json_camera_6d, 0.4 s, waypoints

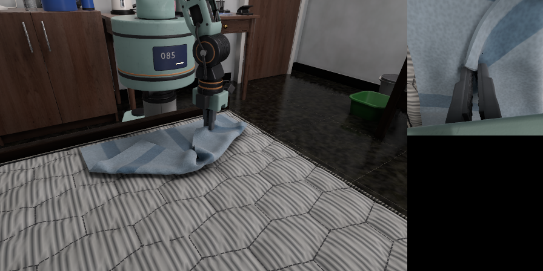R 15 -11 727, -2 87 49, 80 31 -51, 7. Camera 914, 2 -87 -50
{"arm": {"position": [0.015, -0.011, 0.727], "rotation": [0.599, -0.385, 0.703, 0.801, 0.312, -0.512], "gripper": 0.007}}

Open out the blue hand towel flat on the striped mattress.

{"arm": {"position": [0.020, -0.029, 0.713], "rotation": [0.599, -0.388, 0.701, 0.801, 0.314, -0.510], "gripper": 0.007}}
